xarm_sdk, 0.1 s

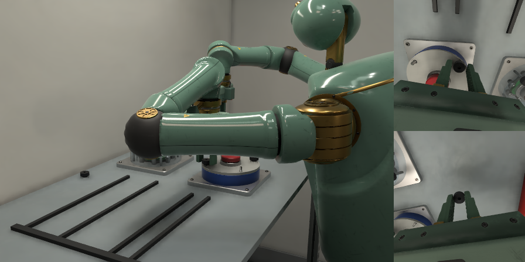R 525 -168 918, 0 0 -100, 0 -100 0, 22. L 439 97 885, 0 0 -100, 99 -17 0, 31. Base. Camera 5 981 1195, 45 -86 -24, -89 -46 0
right.set_servo_cartesian([524.6, -167.6, 917.6, 180.0, -0.1, -0.1])
right.set_gripper_position(173)
left.set_servo_cartesian([438.8, 97.1, 884.9, -180.0, -0.3, 80.2])
left.set_gripper_position(239)
base.move(0.0, 0.0, 0.0)

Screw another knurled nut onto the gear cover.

right.set_servo_cartesian([524.6, -167.5, 917.8, 180.0, -0.1, -0.1])
right.set_gripper_position(0)
left.set_servo_cartesian([438.2, 97.1, 885.4, -180.0, -0.3, 86.7])
base.move(-0.1, 0.0, 0.0)
